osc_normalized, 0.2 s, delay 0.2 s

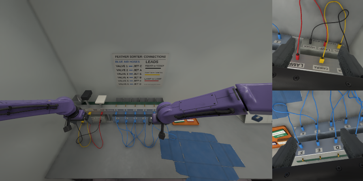R 464 -134 270, 35 0 -94, 0 100 0, 94. L 479 349 256, 20 0 -98, 0 100 0, 92. Base. Head 0 38. Camera 137 0 786, 79 0 -62, 0 -100 0

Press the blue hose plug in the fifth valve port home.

[0.001, 0.003, 0.001, 0.000, 0.000, 0.000, -1.00, 0.000, 0.000, 0.000, 0.000, 0.000, 0.000, -0.96, 0.000, 0.000, 0.000, 0.000, 0.000]
